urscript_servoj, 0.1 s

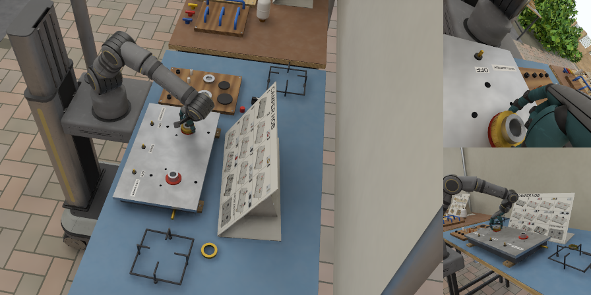R joints 45 29 22 84 11 99 -144, 390 -132 62, 0 0 -100, -50 86 0, 22, tips 0 16 104, 23 64 105, 5 37 60. Torso joints 459. Base. Camera 657 -1205 1229, -9 65 -76, 99 17 3
servoj([0.7855, 0.4997, 0.3810, 1.4726, 0.1918, 1.7302, -2.5157])
rq_move(186)
set_thumb([0.000, 0.016, 0.104])
set_index([0.023, 0.064, 0.105])
set_middle([0.005, 0.037, 0.060])
set_torso([0.459])
set_base([0.000, 0.000, 0.0000])

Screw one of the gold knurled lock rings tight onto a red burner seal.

servoj([0.7876, 0.4967, 0.3802, 1.4741, 0.1961, 1.7275, -2.5126])
rq_move(229)
set_thumb([0.016, 0.023, 0.104])
set_index([0.013, 0.056, 0.104])
set_base([0.000, 0.000, -0.0002])
